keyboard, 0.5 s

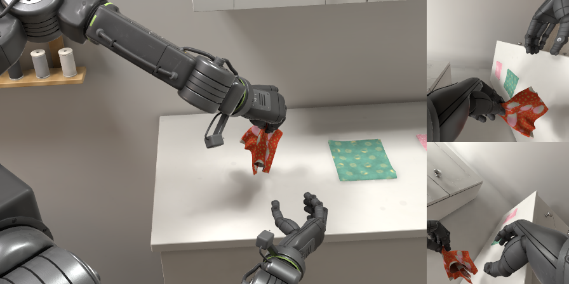R 106 671 737, -22 0 98, 98 0 22, 44, tips 12 11 105, 17 67 105, 3 68 105, -10 68 102, -23 70 92. L 66 589 854, -1 79 61, -100 0 -1, 0, tips 12 -36 105, 21 -44 106, 3 -45 106, -10 -38 103, -23 -39 92. Camera 1606, -3 59 81, 100 4 0

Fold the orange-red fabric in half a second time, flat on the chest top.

L> a1 r2 s1 i11 e1
